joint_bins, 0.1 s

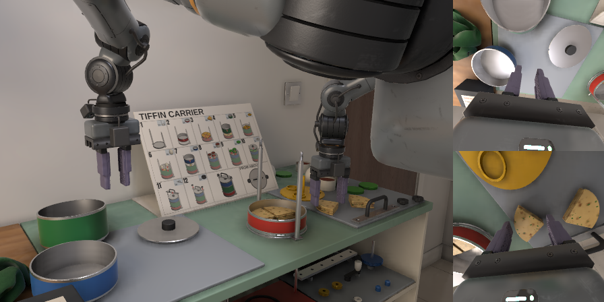R joints 96 47 -126 85 -58 7 -31, 514 -368 36, 0 0 -100, -34 -94 0, 71. L joints 107 20 -125 73 -67 24 -38, 600 200 170, 0 0 -100, 0 -100 0, 30. Torso joints 478. Base. Camera -148 489 414, 77 -59 -23, -60 -80 1

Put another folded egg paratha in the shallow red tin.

128 128 128 128 128 128 128 193 128 128 128 128 128 128 128 81 128 128 128 128
